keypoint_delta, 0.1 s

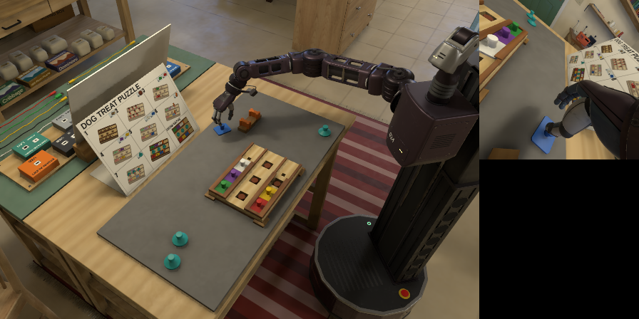R -60 1030 1168, 1 100 -1, -81 0 -59, 34, tips 13 16 105, 20 63 105, 6 63 105, -9 34 55, -18 33 50. Base. Camera 1120, 0 73 68, 100 0 0

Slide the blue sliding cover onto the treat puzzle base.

R491514527507500497491500505t500500500i500501500m500500500r500500500l500500500
